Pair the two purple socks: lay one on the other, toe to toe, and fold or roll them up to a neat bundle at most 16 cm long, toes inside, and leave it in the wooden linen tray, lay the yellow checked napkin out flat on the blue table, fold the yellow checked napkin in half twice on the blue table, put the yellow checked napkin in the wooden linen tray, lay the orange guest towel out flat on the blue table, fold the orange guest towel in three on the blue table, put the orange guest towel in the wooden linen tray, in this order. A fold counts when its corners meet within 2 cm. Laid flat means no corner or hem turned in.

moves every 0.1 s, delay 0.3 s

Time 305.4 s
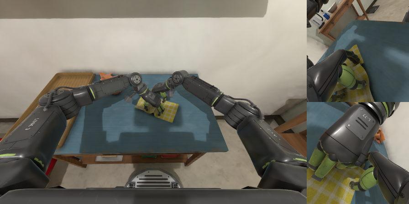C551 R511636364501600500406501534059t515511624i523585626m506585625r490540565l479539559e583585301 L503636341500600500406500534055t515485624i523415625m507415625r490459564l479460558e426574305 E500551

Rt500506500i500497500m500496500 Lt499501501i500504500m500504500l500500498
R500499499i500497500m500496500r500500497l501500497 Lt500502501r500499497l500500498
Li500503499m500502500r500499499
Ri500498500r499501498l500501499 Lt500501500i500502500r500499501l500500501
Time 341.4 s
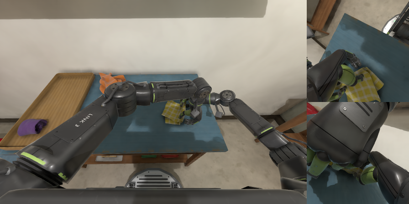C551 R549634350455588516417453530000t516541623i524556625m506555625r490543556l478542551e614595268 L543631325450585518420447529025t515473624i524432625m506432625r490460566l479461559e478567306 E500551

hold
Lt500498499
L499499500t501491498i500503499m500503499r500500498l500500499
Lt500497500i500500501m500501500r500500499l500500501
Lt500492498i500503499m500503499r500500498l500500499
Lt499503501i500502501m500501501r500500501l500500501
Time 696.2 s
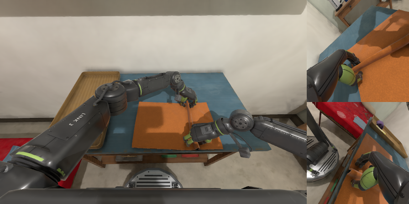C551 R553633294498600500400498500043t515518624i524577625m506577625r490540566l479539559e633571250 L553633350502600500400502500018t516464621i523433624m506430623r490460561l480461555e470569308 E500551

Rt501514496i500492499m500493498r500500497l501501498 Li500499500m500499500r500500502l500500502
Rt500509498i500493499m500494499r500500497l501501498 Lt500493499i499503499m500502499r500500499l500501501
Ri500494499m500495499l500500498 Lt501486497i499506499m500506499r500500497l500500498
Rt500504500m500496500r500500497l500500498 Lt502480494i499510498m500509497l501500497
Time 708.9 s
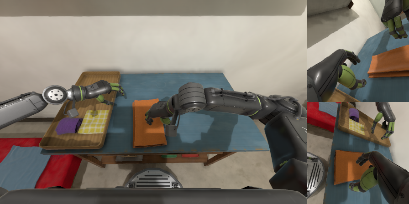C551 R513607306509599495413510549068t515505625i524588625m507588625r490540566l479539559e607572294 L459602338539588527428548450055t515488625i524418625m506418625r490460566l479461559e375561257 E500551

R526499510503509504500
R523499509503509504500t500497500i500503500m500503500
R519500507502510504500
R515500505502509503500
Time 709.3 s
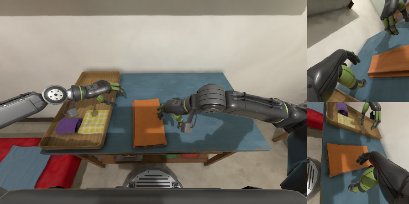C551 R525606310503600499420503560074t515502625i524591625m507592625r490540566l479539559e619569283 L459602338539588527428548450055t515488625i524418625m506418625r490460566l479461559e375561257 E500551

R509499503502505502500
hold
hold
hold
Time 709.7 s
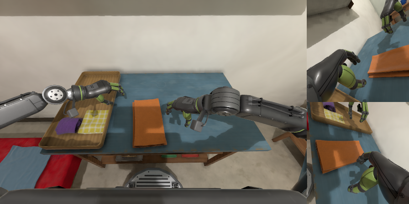C551 R532606314497600502429497570079t515499625i524594625m507594625r490540566l479539559e624569276 L459602338539588527428548450055t515488625i524418625m506418625r490460566l479461559e375561257 E500551

hold
L504503503500504499500t500498500i500501500m500501500
L508507506501509497500t500499500
L512509509502512495500t500494500i500503500m500503500e510518517
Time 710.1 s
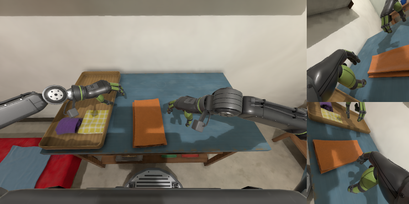C551 R532606314497600502429496570079t515499625i524594625m507594625r490540566l479539559e625569276 L459602338539588527428548450055t515488625i524418625m506418625r490460566l479461559e375561257 E500551

L513510512502512495500t500499500i500501500m500501500
L515511513502511496500t500495500i500503500m500503500
L516512513502511496500t500501500i500501500m500501500
L516512513502511496500t500496500i500502500m500502500
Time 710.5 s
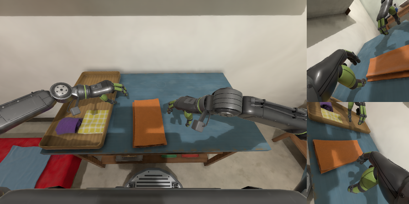C551 R532607314497600503429496570079t515499625i524594625m507594625r490540566l479539559e625569276 L464606342548585522424553462050t515485625i524420625m506420625r490460566l479461559e379568264 E500551

L516513512502511496500t500500499
L514514511502511496500t500495500i500503500m500503500r500500499
L512514510501511496500t499500500i500501500m500501500r500500501
L510513508501511496500t500495500i500502500m500502500r500500499
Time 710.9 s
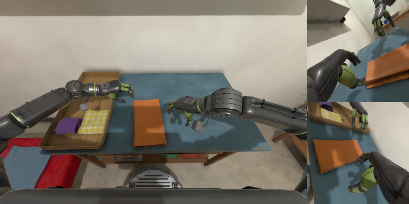C551 R532607314497600502429496570079t515499625i524594625m507594625r490540566l479539559e624569276 L472612348557581515422559479046t515483624i524422625m506422625r490460566l479461559e387578273 E500551

L508512505502510496500t500499500r500500501
L505512502502507497500t500501500
L503513500
L502514500500500500500
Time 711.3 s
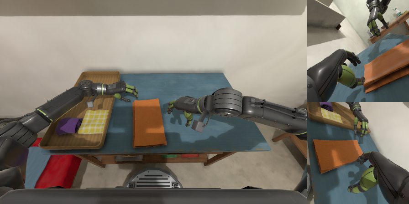C551 R532607314497600502429496570079t515499625i524594625m507594625r490540566l479539559e624569276 L475618351564577507424564491041t515480624i524424625m506424625r490460565l479461559e397585281 E500551

L502515500t500501500i500501500m500501500
L502513500t500499500
L502511499
L501509499m500501500e502501502
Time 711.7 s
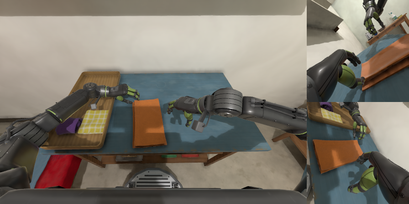C551 R532607314497600502429496570079t515499625i524594625m507594625r490540566l479539559e624569276 L476624351565576506424565493042t515482624i524425625m506424625r490460566l479461559e401589282 E500551

L502506499
L502502500t500495499i500503499m500502499r500500499
R500499499 L504500499t500499500i500501500m500500501r500500499
L504500499t500496500i500502500m500502500
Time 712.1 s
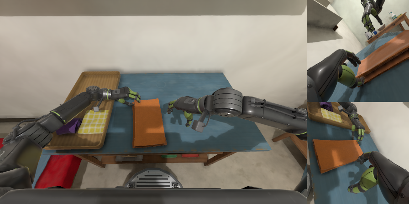C551 R532606314497600502429496570079t515499625i524594625m507594625r490540566l479539559e624569276 L477628352565576506424565493040t515481624i524425625m506426625r490460566l479461559e402590283 E500551

L504500499t500501500i500499500m500499500r500500501
L504499499t500496500i500502500m500502499r500499500
L504498499t500501500i501500500m500501500r500500501
L504499499t500495500i500502500m500503500r500500499
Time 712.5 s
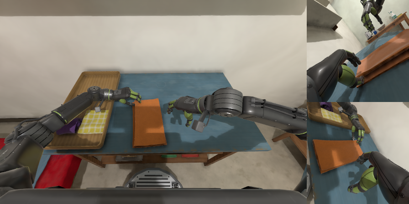C551 R532606314497600502429496570079t515499625i524594625m507594625r490540566l479539559e624569276 L479629352564576506424565493036t515478624i523427625m506427625r490460566l479461559e403590283 E500551

L503499499t500499500i500503500m500503500r500501500
L503498499t500495500m500502500
L503498499t500499500i500503500m500502500r500500501
L503498499t500496499m500502500r500499500
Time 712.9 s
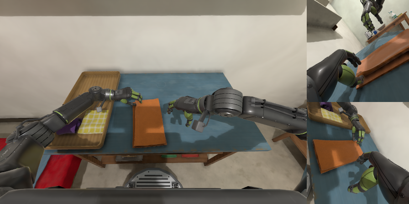C551 R532606314497600502429496570079t515499625i524594625m507594625r490540566l479539559e624569276 L480629352564576506424565493031t515475624i524429625m506429625r490460566l479461559e404591283 E500551

Lt500501500i500499500m500499500
L501499499i500501500m500501500
hold
Li500501500
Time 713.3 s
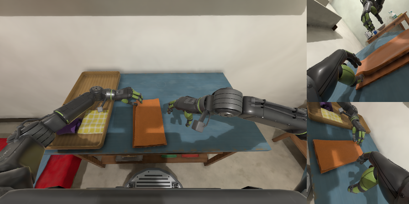C551 R532606314497600502429496570079t515499625i524594625m507594625r490540566l479539559e624569276 L482628351564576506424565493027t515474624i524431625m506431625r490459566l479461559e404591283 E500551

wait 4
L499499499
hold
hold
hold
L501499499499500505500
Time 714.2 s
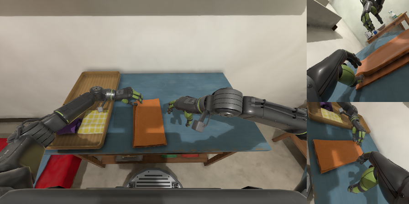C551 R532606314497600502429496570079t515499625i524594625m507594625r490540566l479539559e624569276 L481628351564576506424565493027t515474624i524432625m506432625r490459566l479461559e404591283 E500551

L502499499499500510500
L503498500500500512500
L503499500499500512500
L503500500499500511500t500495499i500502500m500502500r500500499l500500499
L503500500499500511500t500501500i500499500m500499500r500501500l500500501
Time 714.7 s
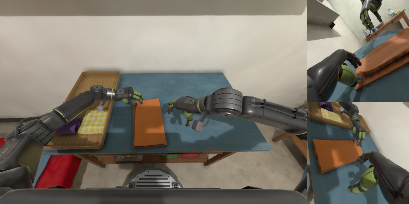C551 R532606314497600502429496570079t515499625i524594625m507594625r490540566l479539559e624569276 L482629351555583505417555492027t515474624i524432625m506432625r490459566l479461559e403587285 E500551

L503499499499500512500t500496500i500502500m500501500l500499500
L502499499499500511500t500501500i500500501m500500501r500500501l500500501e500483509
L500500499500500506500t500496500i500503500m500502500r500499500l500500499
L498500499i500504500m500504500l501500500
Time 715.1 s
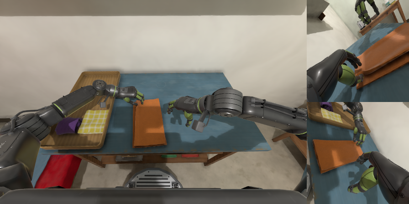C551 R532606314497600502429496570079t515499625i524594625m507594625r490540566l479539559e624569276 L482629352542591504410542492025t515473624i524432625m506432625r490460565l479461559e402581289 E500551

L497501498500500499500t500498500i500503499m500502499
L496500499500500498500t500493499i499505499m500504499r500500498l500500499
L496500499500500498500t500497500i500504500m500504500r500501500l500500501
L497499499500500498500l500500501
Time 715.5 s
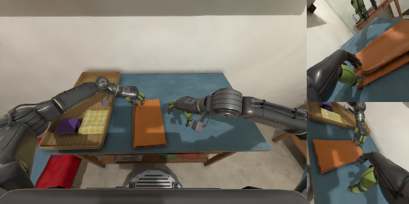C551 R532607314497600502429496570079t515499625i524594625m507594625r490540566l479539559e624569276 L482630351535594503407535491019t515470624i524436625m506435625r490459566l479461559e402579290 E500551

Lt500502500i500499500m500499500l500500501
Lt500494498i499503499m500502499r500500499l500500499
Lt500499500i500501500m500502500r500500501l500500499
Lt500497500i500502500m500502500r500499500
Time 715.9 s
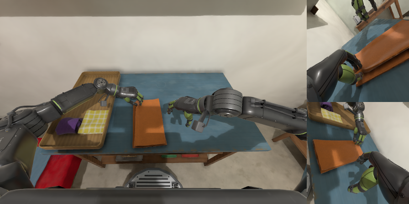C551 R532607314497600502429496570079t515499625i524594625m507594625r490540566l479539559e624569276 L481630351538593503408538491012t515467624i524440625m506439625r490460566l479461560e402580289 E500551

Lt500500502i501502501m500502501r500500501l500500501
Lt500498501i500504501m500504501
Lt500497500i500504500
Lt500495500i500507500m500505500
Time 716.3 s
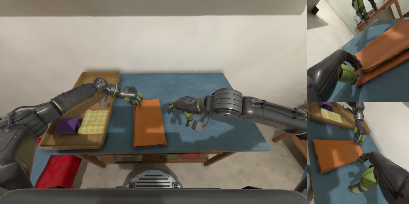C551 R532607314497600502429496570079t515499625i524594625m507594625r490540566l479539559e624569276 L481630351538593503408538491008t515464624i524442625m506441625r490460566l479461559e402580289 E500551

Lt500495500i500507500m500506500
Lt500494500i500507499
Lt500497499i499507498m500507499
Lt500492498i499505499m500505498
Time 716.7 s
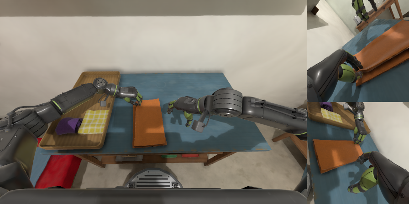C551 R532607314497600502429496570079t515499625i524594625m507594625r490540566l479539559e624569276 L481630351538593503408538491003t515463625i524446627m506444626r490460566l478461560e402580289 E500551

L500498499501500499500t500484495i497508497m499508495r500499498l500500498
L499496499501500498500t501476492i496511496m499511494r500500497l501500497
L497494499500500497500t502473490i496512495m499513493
L497493499500500497500r500500497l501499497
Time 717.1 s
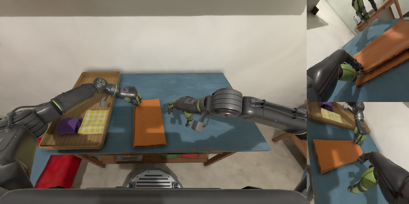C551 R532607314497600502429496570079t515499625i524594625m507594625r490540566l479539559e624569276 L481630351538593503408538491002t516465626i525449626m507447627r490460566l478461560e402580289 E500551

L497493499500500497500r500500497
L497494499500500497500t501474490r500500497l500500498
L496496499501500496500r500500497l500500498
L495497499501500495500l500500498
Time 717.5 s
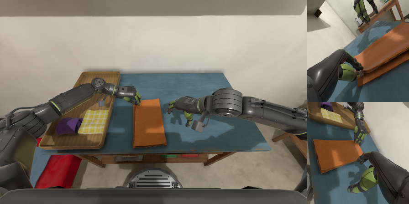C551 R532607314497600502429496570079t515499625i524594625m507594625r490540566l479539559e624569276 L480628351542591504410542492001t516463626i524448626m509447627r490460562l479460556e401581287 E500551

L493498499501500494500r500499497l500499498
L493499499501500494500l500499498
L493500499500500494500l500499498
L494499499500500494500r499499499
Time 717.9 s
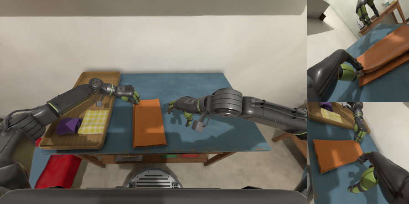C551 R532607314497600502429496570079t515499625i524594625m507594625r490540566l479539559e624569276 L478627351548587505413549492000t516463626i524448626m509447627r491460559l479460553e400583285 E500551

L497499499501500495500r499499499l500499499
hold
L500499499500500499500r500499499
Lr500498499
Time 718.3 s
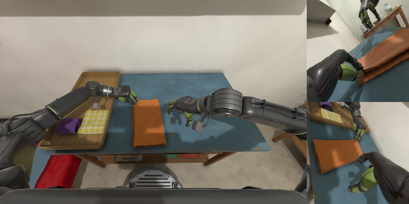C551 R532607314497600502429496570079t515499625i524594625m507594625r490540566l479539559e624569276 L476626351555583505417555492000t516462626i524447626m510447627r490459557l478459551e400586283 E500551

hold
hold
L499501499500500499500
L497503499500500498500
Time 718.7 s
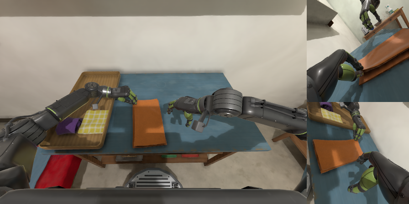C551 R532607314497600502429496570079t515499625i524594625m507594625r490540566l479539559e624569276 L476627351556582506418557492000t516462626i524447626m510447627r490457556l478458551e400586283 E500551

L496504499500500497500
L497504499
L497505499501500498500
L497504499501500498500
L497503499500500497500
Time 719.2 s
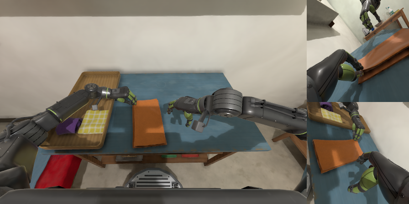C551 R532607314497600502429496570079t515499625i524594625m507594625r490540566l479539559e624569276 L475628351559581505420559492000t516462626i524447626m510446627r490457556l478458551e400588282 E500551

L498501499
L499501499
hold
hold
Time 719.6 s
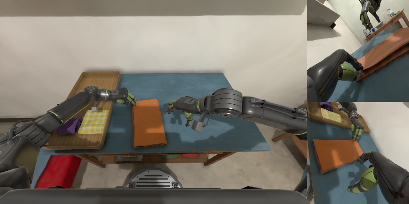C551 R532607314497600502429496570079t515499625i524594625m507594625r490540566l479539559e624569276 L474630351562578506422562493000t516462626i524447626m510446627r490457556l478458551e401590282 E500551

hold
L500498500t501477491i497513495m496511494r500500501
L501498500t500486495i498506497m496506496r500501502l500500502
L502497500t499502498i499492500m498495498r500501505l501503505
L501497499t499500499i498496499m499498498r500502505l501503507
L499496499t499510499i499488499m500490499r500501504
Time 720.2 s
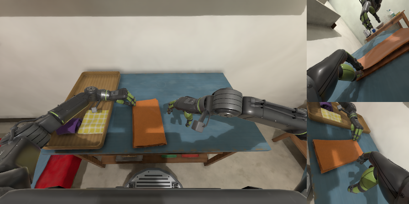C551 R532607314497600502429496570079t515499625i524594625m507594625r490540566l479539559e624569276 L474630351562579506422562493001t516462626i525448626m508446627r490457556l478458551e401590282 E500551

L498495499t499507500i500494499m500494500l500500504
L497494499t500509500i500492500m500492500r500500502l500500502
L496494499m500495500r500500502
L495492498500499501500t500504500i500496500m500495500r500500502e492493498
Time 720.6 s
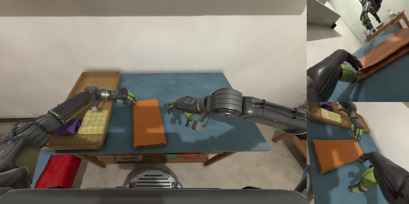C551 R532607314497600502429496570079t515499625i524594625m507594625r490540566l479539559e624569276 L474629351562579506422562493016t515469624i524437625m507438625r490459562l479461558e401589282 E500551

L494491496500497502500t500505500i500496500m500495500r500500502
L493489495500496503500
L492488494499497503500t500504500i500496500m500496500r500501501
L492487493500497503500t500503500r500501501
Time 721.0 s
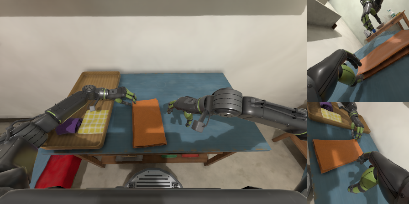C551 R532606314497600502429496570079t515499625i524594625m507594625r490540566l479539559e624569276 L471626351560580507421561491027t515474624i524432625m507431625r490459565l479461559e397586280 E500551

L492487492500496503500t500504500i500496500m500497500
L493486490499493503500
L493485487499491503500t500504500i500496500m500497500
L493485482499490503500t500502500i500498500
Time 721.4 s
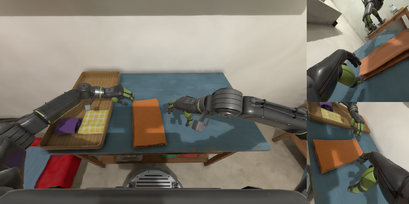C551 R532606314497600502429496570079t515499625i524594625m507594625r490540566l479539559e624569276 L468621348556582510419557486036t515479624i524428625m507427625r490460566l479461559e391582276 E500551

L494484478499490503500t500503500i500497500m500496500
L495484477499490503500
L495485478499490504500t500504500i500497500m500497500e482474479
L496486481499490504500
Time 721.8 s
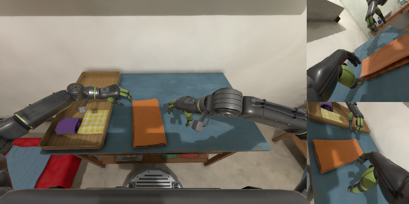C551 R532606314497600502429496570079t515499625i524594625m507594625r490540566l479539559e625569276 L465615341550585516419552473043t515482624i524424625m507424625r490460566l479461559e383575267 E500551

L497489485499490503500i500498500
L499493491499494501500
hold
hold
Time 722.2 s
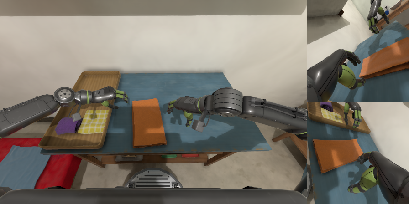C551 R532606314497600502429496570079t515499625i524594625m507594625r490540566l479539559e624569276 L463610334543588521421548462049t515485624i524422625m507421625r490460566l479461559e376565259 E500551

hold
hold
hold
R500500499
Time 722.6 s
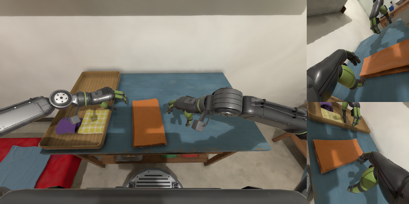C551 R532606314497600502429496570079t515499625i524594625m507594625r490540566l479539559e624569276 L462609333542588522422547459050t515486624i524421625m507421625r490460566l479461559e376564258 E500551

Re500496499 L501500499e501496500
Re500493498 Le501494501
Re500491497 Le502492501
R501501499e500492496 Le502492500
Re500490496 L500499499e502491500
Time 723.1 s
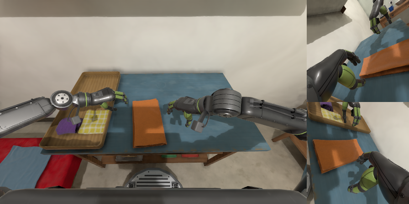C551 R532609314497600502429496570079t515499625i524594625m507594625r490540566l479539559e624570276 L463612333542588522422547459050t515486624i524421625m507421625r490460566l479461559e376565258 E500551

Re499490496 Le503491500
Re499488496 Le503490501
R500499499e499488496 Le504490501
Re499489496 Le504491500
